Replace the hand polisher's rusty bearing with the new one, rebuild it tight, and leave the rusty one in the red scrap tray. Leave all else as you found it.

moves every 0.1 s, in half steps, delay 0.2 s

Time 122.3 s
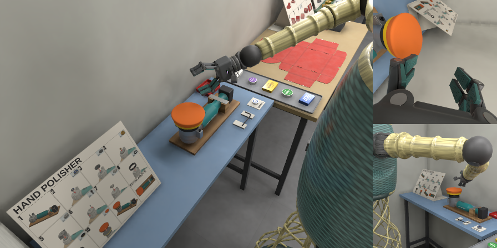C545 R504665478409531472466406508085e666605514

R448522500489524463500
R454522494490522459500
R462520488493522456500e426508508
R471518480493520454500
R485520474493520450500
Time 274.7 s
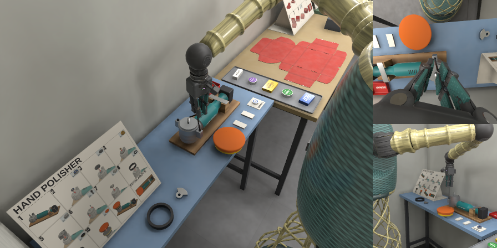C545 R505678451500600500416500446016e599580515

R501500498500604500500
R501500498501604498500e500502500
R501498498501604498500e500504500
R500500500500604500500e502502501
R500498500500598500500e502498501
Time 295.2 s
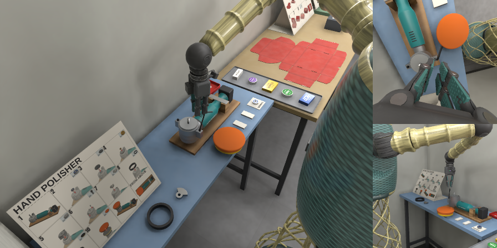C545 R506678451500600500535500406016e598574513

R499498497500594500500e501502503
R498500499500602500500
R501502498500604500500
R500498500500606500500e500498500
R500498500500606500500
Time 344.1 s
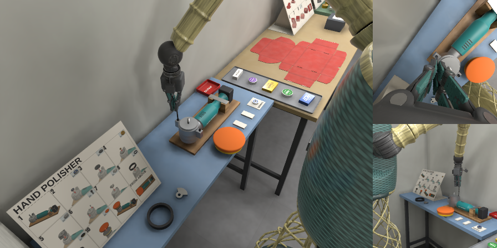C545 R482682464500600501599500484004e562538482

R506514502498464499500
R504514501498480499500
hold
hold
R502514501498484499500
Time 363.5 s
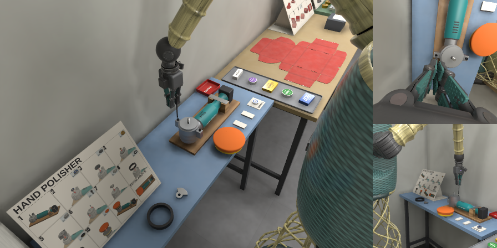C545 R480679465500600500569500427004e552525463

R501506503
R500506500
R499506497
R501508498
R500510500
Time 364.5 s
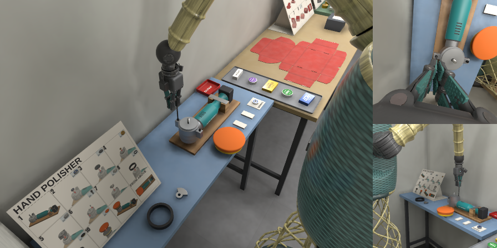C545 R480682465501600500575499434004e551527464

R510506495497412501500
R511506497497410501500
R511506499497410501500
R510506501496410499500
R510506503496410499500e534536551
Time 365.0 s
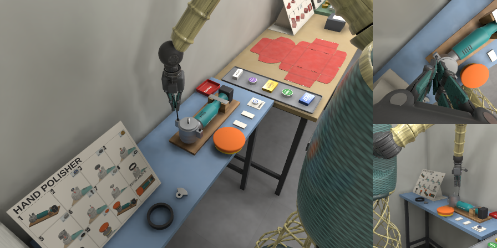C545 R482682464500600501600500495004e558532475

R510506503496412499500e534536546
R509506505498412499500e534538546
R508506507498410499500e532538546
R506506508498410499500e531538541
R506506508498410499500e530538537
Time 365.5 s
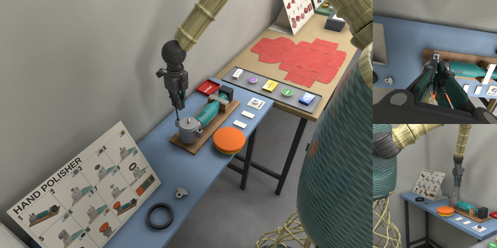C545 R485682465500600501565499576004e567540487

R505506510498410499500e527538534
R503506509498410499500e524534531
R503506509498410499500
R501506511498410499500
R499506510500410500500
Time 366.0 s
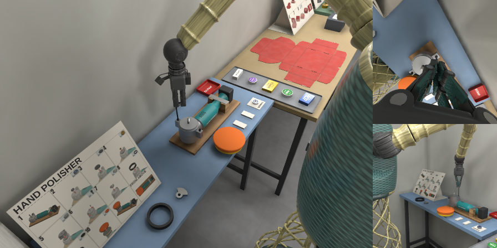C545 R486682468500600500488500599004e575548496

R497506510500410500500
R495506509501410498500
R495506509501410498500
R494506506500410500500
R492506506500410500500
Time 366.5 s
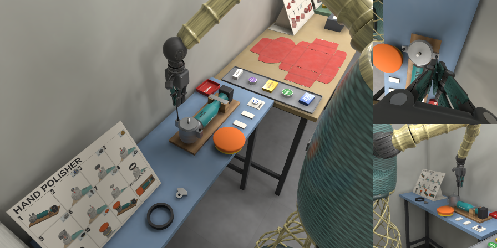C545 R485682470500600500418500558004e579556502

R491506503501410498500
R489506503501412498500
R489506501500410500500
R490506497500410500500
R491506495502410501500
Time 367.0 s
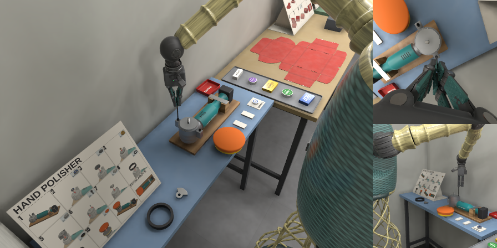C545 R482682471500600499402500479004e581563504

R491506495502410501500
R492506493500410500500
R494506492500410500500
R496506492500410500500
R496506492500414500500
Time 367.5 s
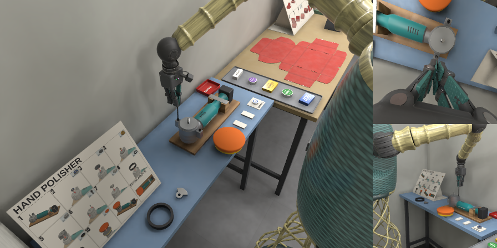C545 R480682470500600500443500418004e580568506

R498506493500430500500
R499506496500448500500
R499506497499470502500
R500506500
hold
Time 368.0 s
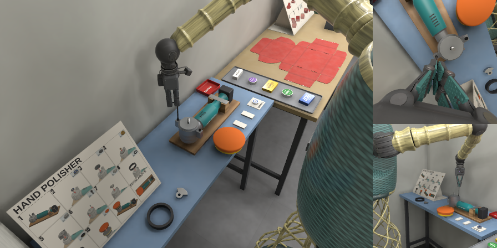C545 R479682468501600500511500401004e580571506

hold
R500500500
R500494500
R499488502
R500484500
R500486500
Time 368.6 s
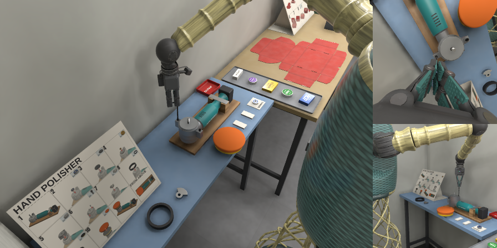C545 R479682468500600499513499401004e580571506

R498488499
hold
hold
hold
R502500501501522498500
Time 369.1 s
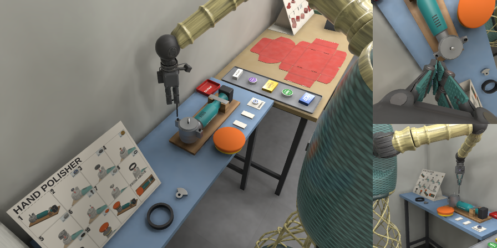C545 R479678468500600500513500401004e581569506

R501498503501548498500
R502498507500576500500
R505500510500596500500
R508500509500604500500
R508500507502604501500
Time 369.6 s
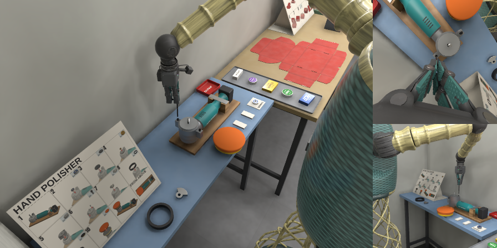C545 R479678469501600500489500401004e581568506

R507500504503602499500
R510500503501602498500
R511498499500602500500e499472491
R513500498500602500500e497470489
R512500495500602500500
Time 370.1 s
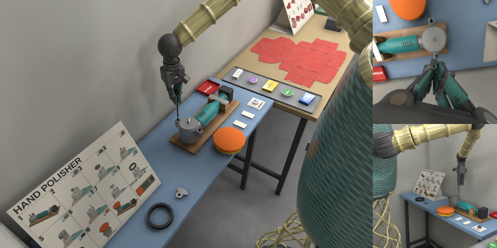C545 R482679471501600500408501461004e581563504

R510500495500602500500
R509498492500602500500
R507498492500602500500
R507500490501602498500
R504500489500604500500
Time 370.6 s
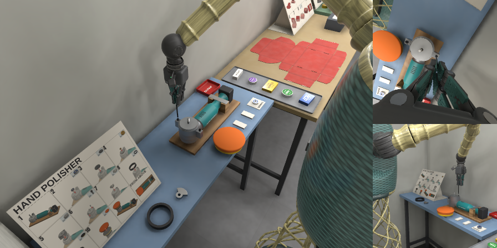C545 R485679470500600500415500553004e580555501

R502500488500604500500
R502498488500606500500e474460469
R499498489501606498500
R495500488501608498500
R493500489500608500500
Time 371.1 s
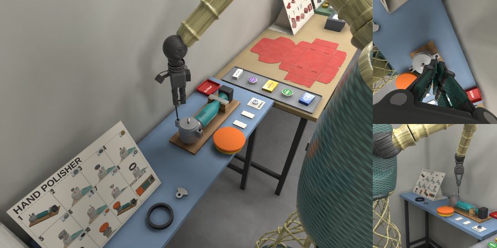C545 R486679467500600500496500600004e575546495

R492498491502608501500
R492498493502608501500e460456446
R490498493500608500500e457458443
R487498494500606500500
R488498498501606498500
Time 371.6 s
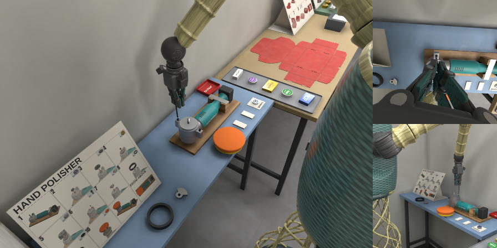C545 R484679465500600500583500556004e566536484

R489500503501608498500
R490500505500608500500
R492498506502596501500
R492496504502576501500
R495500503500550500500
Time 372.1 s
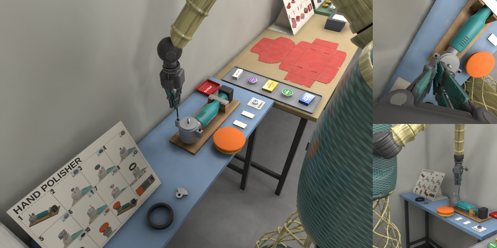C545 R481679465500600499592499460004e556527469

R499500502500522500500
Re501502503
hold
R500500500500500500500
hold
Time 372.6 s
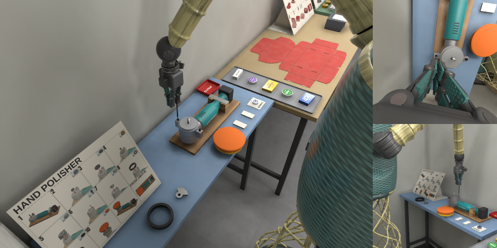C545 R480679466500600500569500428004e552525463

hold
hold
R501502498
R501504498
R498506499
R498506499
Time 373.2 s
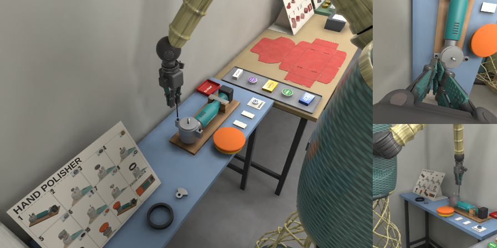C545 R480679466500600500569500428004e552525464

R501508498
R501508498
R501508498
R500508500500498500500
R503504499500482500500
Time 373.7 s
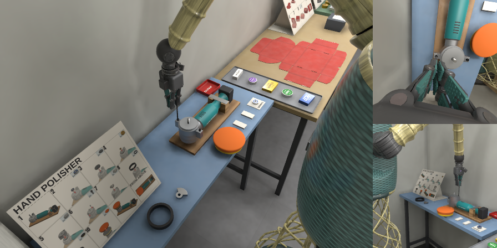C545 R480681466500600500569500428004e551526464

R503504497500462500500
R506504495500438500500
R508504494500420500500
R510504495498412499500
R509504497498412499500
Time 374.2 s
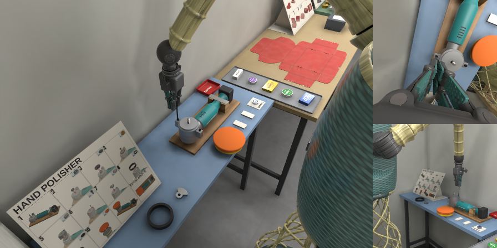C545 R481681465500600500586500449004e553528468

R509504497498410499500e533530548
R511504499498410499500e534530546
R512504502498410499500e537532549
R511504504497410501500e536534551
R511504505498410499500e536536547
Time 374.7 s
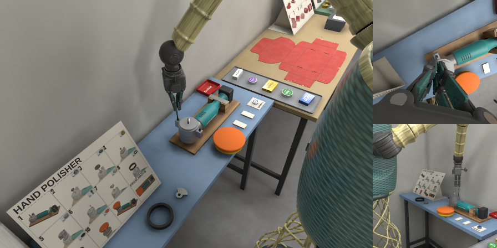C545 R483682464501600501596499528004e562535480

R508504507498410499500e532538544
R508504507498410499500
R506504508498412499500
R506504508498412499500
R503504509500410500500
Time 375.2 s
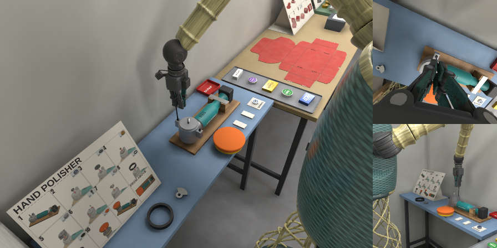C545 R485682466500600500544500590004e571543491

R501504509501410498500
R499504510501410498500
R498502512500410500500
R496502511498410499500
R495502509500410500500
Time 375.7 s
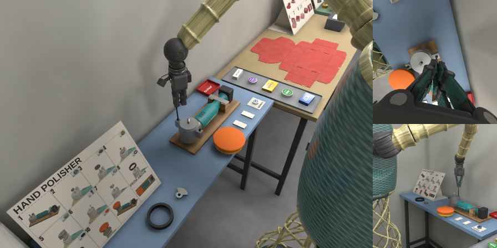C545 R486681468500600500463500593004e577552499

R493502508500410500500
R492502506500410500500
R490502505501410498500
R491502503502412501500
R491502501502412501500
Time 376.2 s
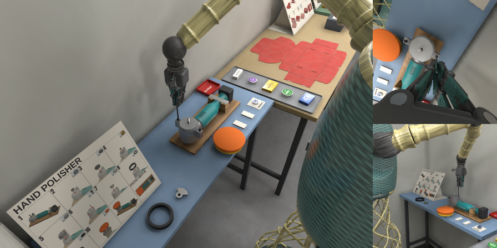C545 R484681471500600499406500535004e581559503

R490502499500410500500
R490504499500410500500
R490504497500410500500
R491504495500410500500
R492502493502410501500
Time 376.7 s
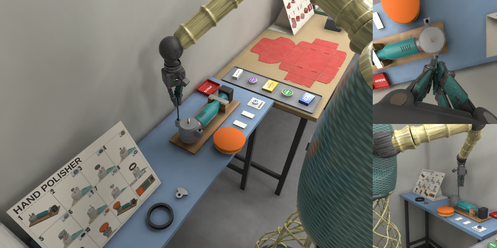C545 R482681471500600499411500455004e581565505

R492502491500412500500
R495502490500412500500
R497502491499414502500
R499502491499428502500
R500502494500448500500
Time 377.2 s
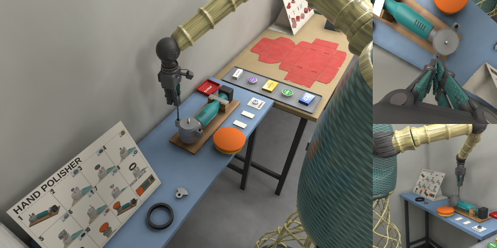C545 R480681469501600500473500404004e580569506

R499502497500472500500
hold
hold
R502498501
R502494501
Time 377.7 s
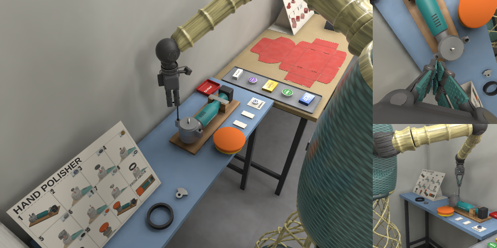C545 R479681468501600500513500401004e580571506

R500488500
R498486499
R498486499
R498490499
R500494500
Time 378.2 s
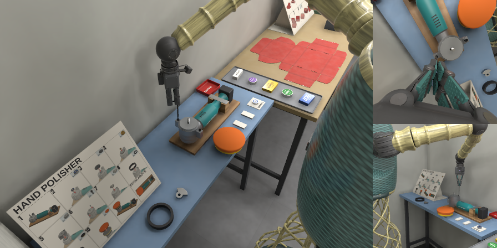C545 R480680468500600500513500401004e581570507

R501498498
hold
hold
hold
R500492494500498500500
R500486485500496500500
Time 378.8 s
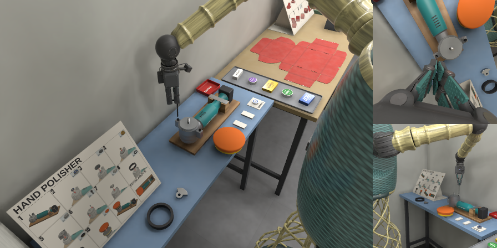C545 R479678468500600500513500401004e581569506

R500482473500494500500
R499482458501494498500
R497494434501494496500
R495506415501492496500
R497514403501490496500
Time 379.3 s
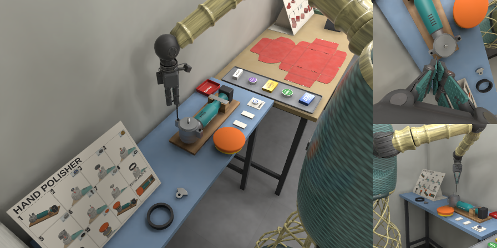C545 R479675461501600500517500401004e580567505

R499516401499490496500
R501518404499492496500
R500520406501492496500
R500520406501490496500
R500520406499490496500
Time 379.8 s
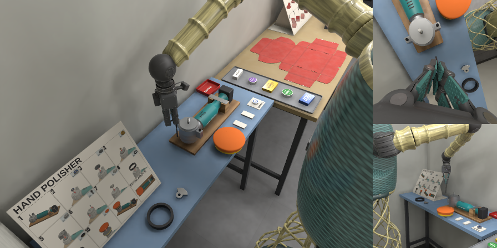C545 R479679435505600501525500403004e565566497

R500516408499492496500
R501516408501492496500
R501518408501492496500
R501522410501492496500
R500526427501492496500
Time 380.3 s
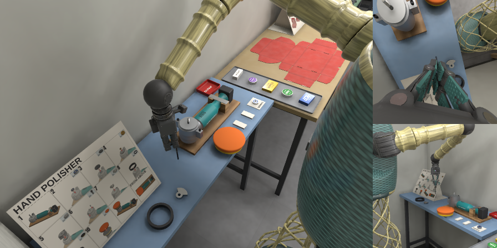C545 R479684410508600503533500406004e548568486

R498532445
R499538458499498497500
R501542465499498497500
R499542468501496498500
R499542470503496499500
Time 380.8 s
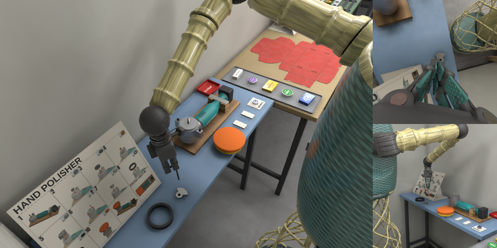C545 R479693393512599504538499407004e535573475

R498532474501498498500
R498522480501498498500
R499510489
hold
hold
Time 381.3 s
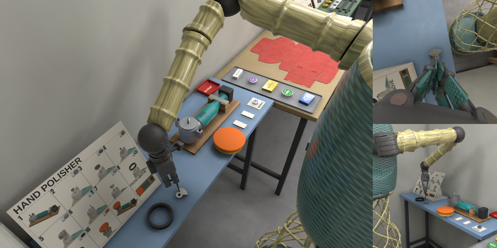C545 R478702387514599505540500408004e528580468

hold
hold
R498504499
R497508497
R497510497
R498508499
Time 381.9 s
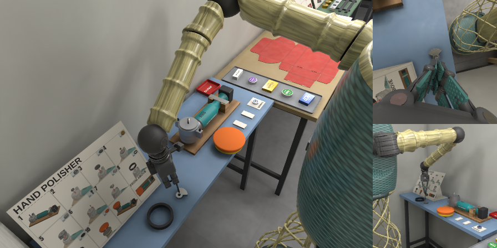C545 R478702387513599505540500408004e527580468

R500506500
R502502501
hold
hold
hold
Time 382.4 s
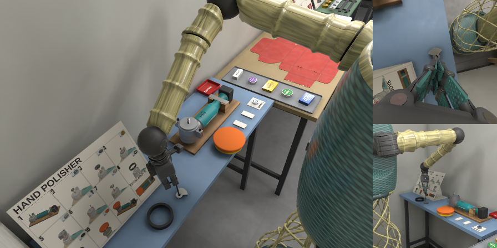C545 R478704387513599506540500408004e527582467

R501502498
R501506498
R501508498501500498500
R499510497501500496500
R497512497502500494500
R495512496504500493500
R492510498505500491500
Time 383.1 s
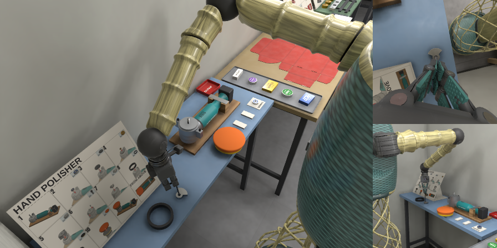C545 R478705386515599506540499408004e526583467

R493508496505500489500
R492508498506500487500
R493506496505500489500
hold
hold
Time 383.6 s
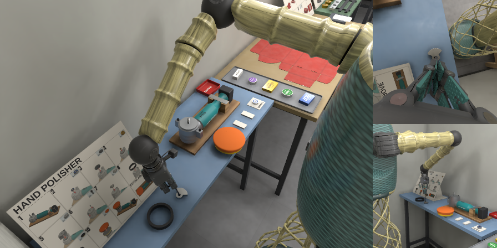C545 R476708385523597509540499408004e522587461

R500500500500500500500
R500500500
hold
hold
R500500500500500500514
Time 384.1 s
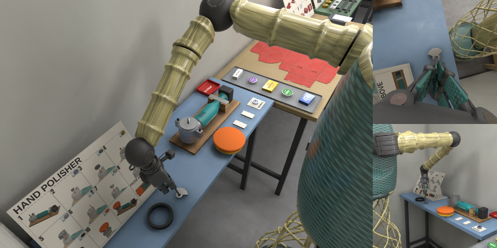C545 R475709385526596511540500408004e521588459

R500500500500500500512
hold
hold
hold
hold
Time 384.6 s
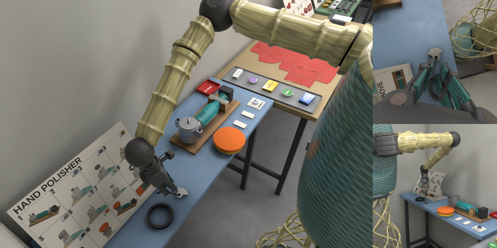C545 R475709385526596511540500408018e521588459

hold
hold
hold
hold
hold
